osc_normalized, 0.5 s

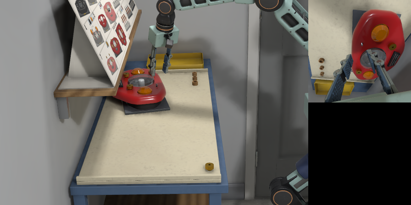R 647 -124 147, 17 -26 -95, 85 52 0, 43. Base. Camera 524 1719 809, 7 -91 -40, -100 -6 -5

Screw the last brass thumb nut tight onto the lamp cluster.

[-0.238, 0.704, -0.059, 0.046, 0.030, 0.107, 0.28, 0.000, 0.000, 0.000]
